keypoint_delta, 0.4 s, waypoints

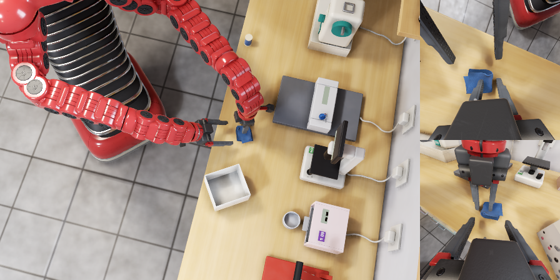R 96 1612 565, 79 59 19, 23 0 -97, 70. L 159 1636 602, 0 100 0, -23 0 97, 29. Camera 1657, 2 95 32, 100 -2 0

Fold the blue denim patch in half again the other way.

R500500500 L500500500506500472493500529
